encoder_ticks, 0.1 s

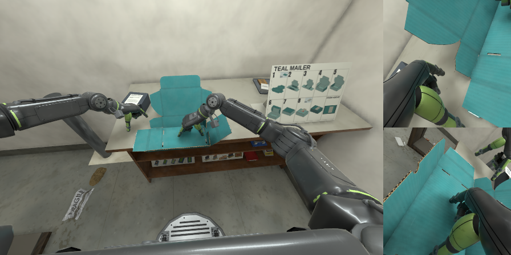R joints 62 25 -67 78 89 -67 -46, 506 -27 832, 1 0 -100, 1 100 0, 73, tips 15 -14 122, 15 106 124, 6 43 75, -10 41 66, -22 39 60. L joints 99 49 -120 84 108 -30 -13, 577 240 867, 1 -2 -100, -78 63 -2, 72, tips 15 12 123, 15 -106 124, 6 -44 74, -10 -40 67, -21 -39 60. Torso joints 385. Base. Head -4 49. Camera 99 -4 1352, 66 -5 -75, -7 -100 0
2755,2330,1291,2939,3059,1283,1520,73,15,-14,122,15,106,124,6,43,75,-10,41,66,-22,39,60,3179,2602,678,3004,3282,1704,1895,72,15,12,123,15,-106,124,6,-44,74,-10,-40,67,-21,-39,60,385,0,0,2048,2003,2602

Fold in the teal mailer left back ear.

2747,2329,1288,2931,3058,1288,1512,59,16,-9,124,16,105,123,6,43,75,-10,41,66,-21,39,59,3169,2583,667,3011,3254,1739,1934,72,15,11,123,15,-106,124,6,-44,74,-10,-40,67,-21,-39,60,385,0,0,2048,2003,2602
